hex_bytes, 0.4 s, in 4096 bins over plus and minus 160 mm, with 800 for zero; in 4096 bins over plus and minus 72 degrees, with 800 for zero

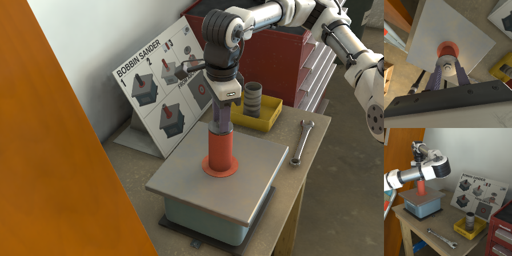R 49 595 795, 0 100 0, -29 0 96, 33. Base. Camera 877, -2 61 79, 100 3 0

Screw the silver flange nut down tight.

8008058037FA8017FAFF9800800800
